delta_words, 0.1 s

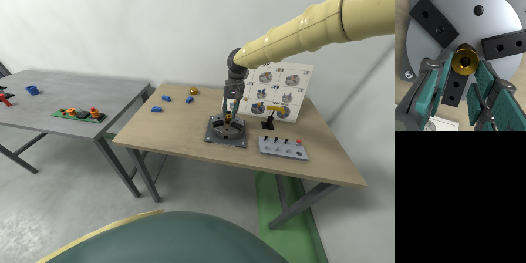R 156 410 566, 0 100 0, -98 0 21, 30. Base. Head 44 44. Camera 523, 0 69 72, 100 0 0

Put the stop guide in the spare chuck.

R left 1 down 4 tipaway 0 close 30 B500500500
